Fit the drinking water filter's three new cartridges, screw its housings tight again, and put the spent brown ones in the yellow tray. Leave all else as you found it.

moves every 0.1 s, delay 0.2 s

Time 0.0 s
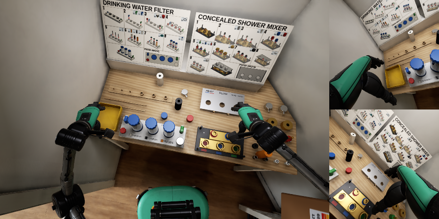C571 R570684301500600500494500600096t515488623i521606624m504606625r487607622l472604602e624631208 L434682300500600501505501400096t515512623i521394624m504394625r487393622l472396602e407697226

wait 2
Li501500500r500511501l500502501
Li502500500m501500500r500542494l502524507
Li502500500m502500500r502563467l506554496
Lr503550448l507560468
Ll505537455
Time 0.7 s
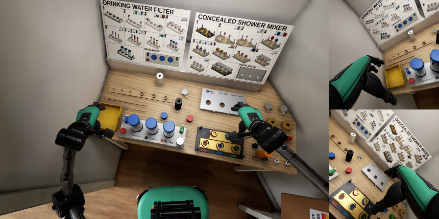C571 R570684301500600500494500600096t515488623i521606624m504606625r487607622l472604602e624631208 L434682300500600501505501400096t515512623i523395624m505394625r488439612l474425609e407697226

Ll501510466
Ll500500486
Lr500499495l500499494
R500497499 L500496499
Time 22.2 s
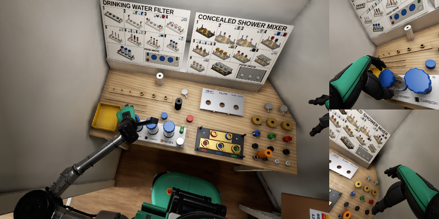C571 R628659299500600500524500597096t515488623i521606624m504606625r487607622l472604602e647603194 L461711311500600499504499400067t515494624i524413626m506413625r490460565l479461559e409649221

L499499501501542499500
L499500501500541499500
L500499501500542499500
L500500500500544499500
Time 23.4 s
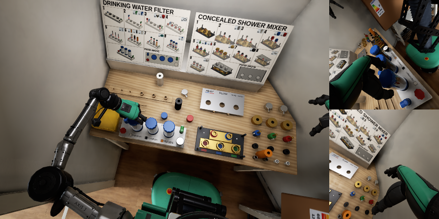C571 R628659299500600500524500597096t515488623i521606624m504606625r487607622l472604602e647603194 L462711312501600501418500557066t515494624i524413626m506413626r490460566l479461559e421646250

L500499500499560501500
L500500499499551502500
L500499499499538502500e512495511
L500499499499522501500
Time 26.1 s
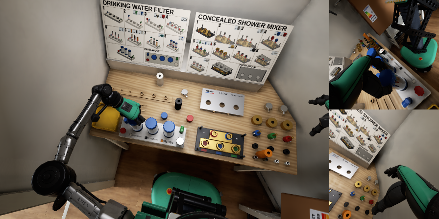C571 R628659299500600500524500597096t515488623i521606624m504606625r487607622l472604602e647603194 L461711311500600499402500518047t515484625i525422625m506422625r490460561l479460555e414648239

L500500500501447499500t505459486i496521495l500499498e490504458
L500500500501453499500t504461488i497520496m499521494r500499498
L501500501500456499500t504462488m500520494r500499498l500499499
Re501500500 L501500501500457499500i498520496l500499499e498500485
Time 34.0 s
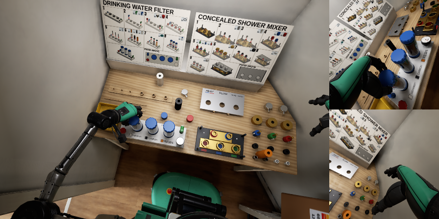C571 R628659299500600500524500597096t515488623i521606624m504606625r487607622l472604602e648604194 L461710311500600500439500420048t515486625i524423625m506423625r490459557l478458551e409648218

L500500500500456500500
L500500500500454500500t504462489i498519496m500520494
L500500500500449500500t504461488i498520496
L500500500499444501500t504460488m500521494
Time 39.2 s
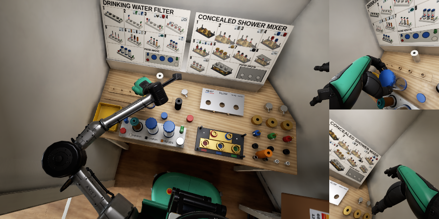C571 R621638320505598520524479595096t515488623i521606624m504606625r487607622l472604602e641601206 L480696337500600500560500420048t515486625i524423626m507423626r490457556l478458551e431635262

L503542503
L501534501
L501527500501500500500
L501519500
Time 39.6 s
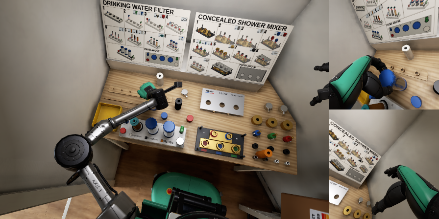C571 R621638320505598520524479595096t515488623i521606624m504606625r487607622l472604602e641601206 L481714340500600500557500418048t515486625i524423626m507423626r490457556l478458551e434640265

L501513499e502501502
L500506499
hold
hold
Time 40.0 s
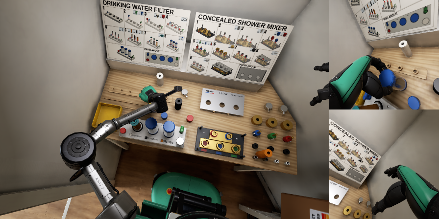C571 R621638320505598520524479595096t515488623i521606624m504606625r487607622l472604602e641601206 L482720340500600501557501418048t515486625i524423625m507423626r490457556l478458551e436641267

hold
Lt502471493i498514497m499514496
Lt501490499i499505499m500505499
Lt500501500i500499500m500499500
L500500500t500501500i500499500
Lt500501500i500498500m500498500
Lt500501500i500498500m500498500
Lt500505500i500495500m500495500r500501501l500501501
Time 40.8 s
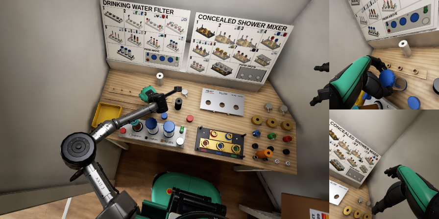C571 R621638320505598520524479595096t515488623i521606624m504606625r487607622l472604602e641601206 L482720340500600501557501418054t515489625i524420625m506420626r490457556l478458551e436641266

Lt500507500i500492500m500492500r500501502
Lt500504500i500495500m500495500r500502506l501502505
Lr500501504l501501504
L500498500t500499500
L500489499r500502503l501501503
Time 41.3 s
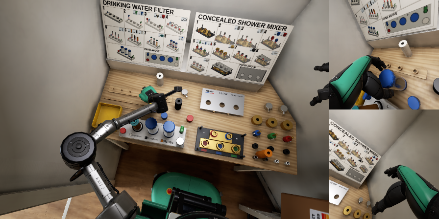C571 R621638320505598520524479595096t515488623i521606624m504606625r487607622l472604602e641601206 L482720340500600501557501418065t515494625i524414625m506414626r490459561l479460555e436641267

L499479498500501500500r500502503
L495475492500506500500t500499500r500501503
L489475484500512500500l500500502
L478480473499521500500r500499501
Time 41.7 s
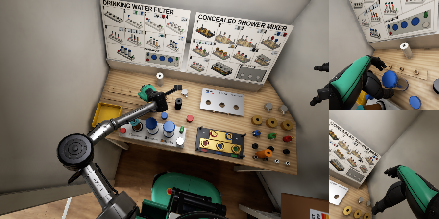C571 R621639320505598520524479595096t515488623i521606624m504606625r487607622l472604602e641601206 L481713338500600501554501416065t515493625i524414625m506414626r491461564l479461558e432640263

L470485463499529500500r500499501
L467488457500534500500r500499501
L468491457500534500500
L473501463500529500500
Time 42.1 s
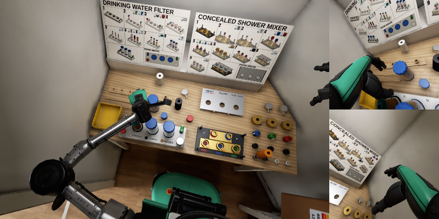C571 R621638320505598520524479595096t515488623i521606624m504606625r487607622l472604602e641601206 L470706324500600501517501402064t515493625i524414625m506414626r491460565l479461559e415647239

L479512472500523500500
L487522484499514500500
L494529493499506500500
L498531498
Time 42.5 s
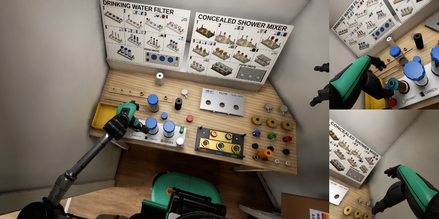C571 R621638320505598520524479595096t515488623i521606624m504606625r487607622l472604602e641601206 L461710312500600501483501401064t515493625i524414625m506414626r491460566l479461559e409655217

R500500500 L500529500
L500522500
L500514499
L500507499
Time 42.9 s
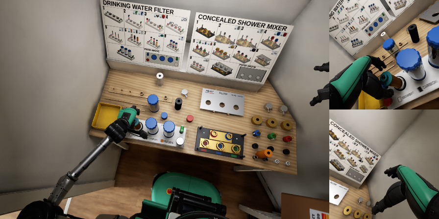C571 R621638320505598520524479595096t515488623i521606624m504606625r487607622l472604602e641601206 L460722312500600500482500402064t515493625i524414625m506414626r491460566l479461559e409654219

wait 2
Lt500498500i500503500m500503500
Lt500492500i500508500m500509500
Lt500489500i500512500m500512500
Lt500489500i500512500m500513500
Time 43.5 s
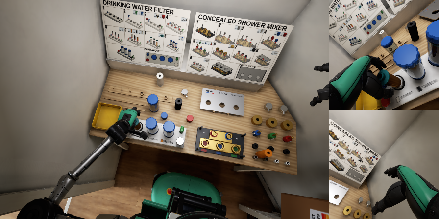C571 R621638320505598520524479595096t515488623i521606624m504606625r487607622l472604602e641601206 L460724311500600500482500402061t515492625i524416625m506415626r491460566l479461559e409654219

Lt500490500i500512500m500513500
Lt500490500i500511500m500508500
Lt500490500i500506500m500506500
Lt500498499i499502499m500503499
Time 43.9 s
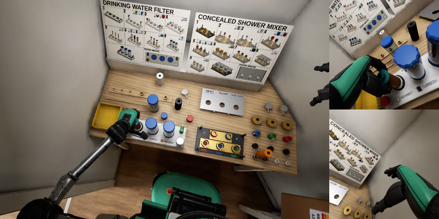C571 R621638320505598520524479595096t515488623i521606624m504606625r487607622l472604602e641601206 L460724311500600500482500402033t515479625i524431626m506432626r491460566l479461559e409654219

Lt501491497i499504498m500506497r499500499l500499499
Lt501484495i498508497m499508496r499500497l500500497
L500498500t501482496m499508497
L500489499t501482496i499509498m500508497r500500497l501500497
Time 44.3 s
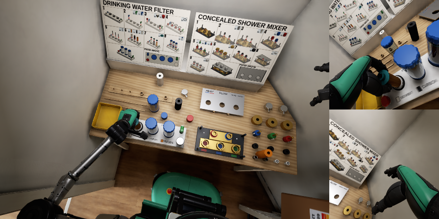C571 R621638320505598520524479595096t515488623i521606624m504606625r487607622l472604602e641601206 L460724311500600500482500402030t516478624i524433625m506434625r490460564l479461558e409654219

L501478499r500500497
L501471499l501499498
L501467499r500499497l500500498
L501466499
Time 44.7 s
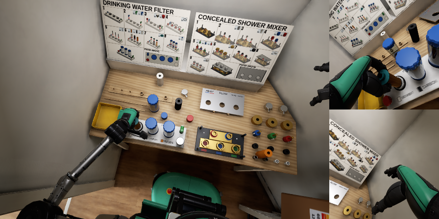C571 R621638320505598520524479595096t515488623i521606624m504606625r487607622l472604602e641601206 L460716311500600501482501402029t515478624i524433625m507434625r490460561l479460555e409654217

L500466500r500499497l500500498
L500466501
L500467501
L498472501r500499499l500499499
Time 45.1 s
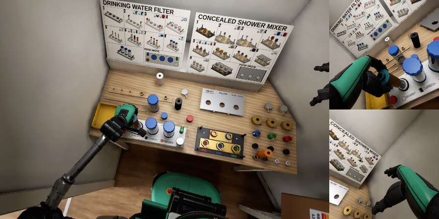C571 R621638320505598520524479595096t515488623i521606624m504606625r487607622l472604602e641601206 L460703311500600501482501402029t515478624i524433625m507434625r490459558l479460553e409654216

L493479502e501503501
L480490506e500505496
L467500510r500499499l500499499e500504493
L456509512e500505492
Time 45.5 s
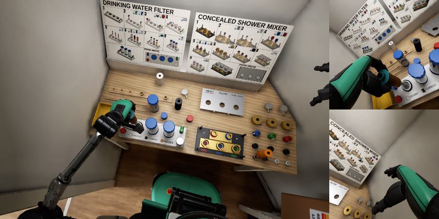C571 R621638320505598520524479595096t515488623i521606624m504606625r487607622l472604602e641601206 L458692312500600501482501402029t515478624i524433625m507434625r490458557l478459552e409654216

L451512515
L450517515
L451519514
L453520513500500500500
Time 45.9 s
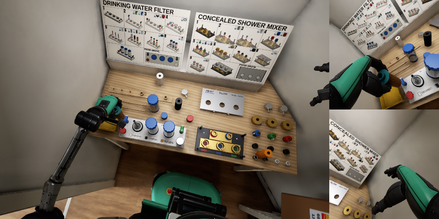C571 R621638320505598520524479595096t515488623i521606624m504606625r487607622l472604602e641601206 L437698318500600500482500402029t515478624i524433625m507434625r490457556l478459551e409655214

L457521513e501502509
L466521511
L476519508
L487516504
